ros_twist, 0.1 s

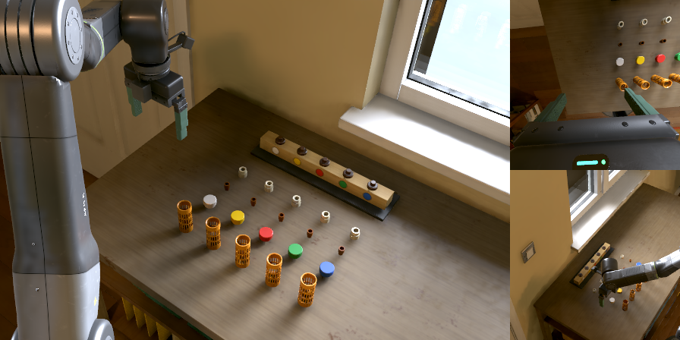R 513 250 216, 0 0 -100, 1 -100 0, 110. Base. Camera -86 -402 940, 59 40 -70, 59 -81 3

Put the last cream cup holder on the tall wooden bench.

twist: {linear: {x: -0.092, y: 0.056, z: 0.049}, angular: {x: 0.00, y: 0.00, z: 0.00}}
gripper: {position: 0.110}
cmd_vel: {linear: {x: 0.000, y: 0.000}, angular: {z: 0.00}}
